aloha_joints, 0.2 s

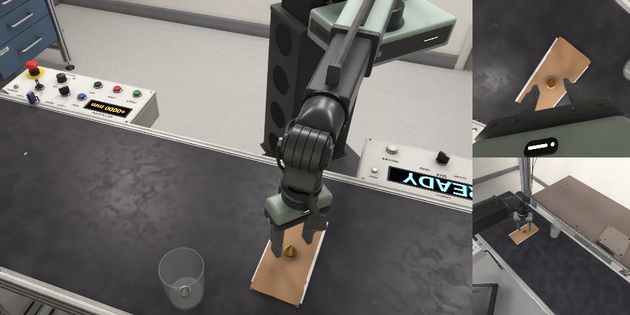R joints 49 184 0 -90 -49, 512 -532 842, 0 0 -100, 0 -100 0, 60. Torso joints 598. Camera 883 -828 1545, -64 30 -71, 43 90 -1
[0.856, 0.184, -0.001, -1.569, -0.857, 0.54, 0.598]

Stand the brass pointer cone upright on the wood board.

[0.856, 0.184, -0.001, -1.569, -0.857, 0.54, 0.627]
